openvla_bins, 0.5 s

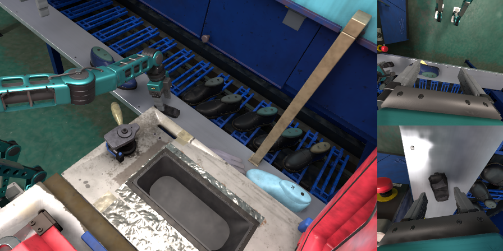R -100 -98 1093, 14 69 72, 32 -71 62, 66. L -482 -377 834, -17 60 78, -77 -58 27, 94. Camera 860, 18 -60 -78

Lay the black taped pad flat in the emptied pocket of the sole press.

123 144 149 128 129 129 179 128 128 128 128 128 128 255
